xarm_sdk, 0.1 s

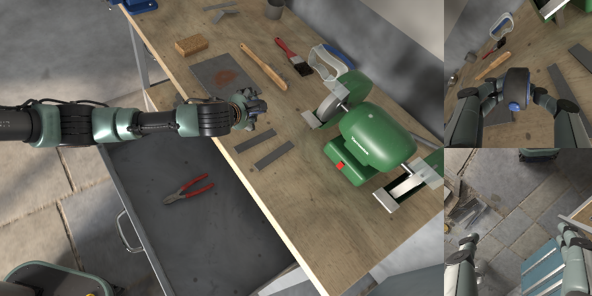R 657 -236 205, 0 0 -100, 0 100 0, 126, tips 0 -75 146, 12 74 147, -12 74 147. L 601 678 251, 34 74 -57, 40 -67 -63, 27, tips 0 22 145, 12 -23 146, -12 -21 146. Camera 581 130 870, -5 53 -84, 97 23 9
right.set_servo_cartesian([656.6, -236.5, 204.6, -179.9, -0.1, 180.0])
right.set_gripper_position(850)
right.move_thumb(0.0, -74.9, 145.6)
right.move_index(11.5, 73.6, 146.7)
right.move_middle(-11.5, 73.6, 146.7)
left.set_servo_cartesian([601.0, 677.7, 250.8, -132.5, -31.9, 1.0])
left.set_gripper_position(180)
left.move_thumb(0.0, 22.0, 144.6)
left.move_index(11.5, -22.6, 145.8)
left.move_middle(-11.5, -21.0, 146.0)

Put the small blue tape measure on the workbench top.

right.set_servo_cartesian([656.3, -236.6, 204.7, -179.9, -0.1, 180.0])
left.set_servo_cartesian([594.9, 678.6, 249.2, -140.5, -31.9, 12.3])
left.set_gripper_position(83)
left.move_thumb(0.0, 0.0, 135.6)
left.move_index(11.5, -6.5, 140.4)
left.move_middle(-11.5, -3.6, 140.1)
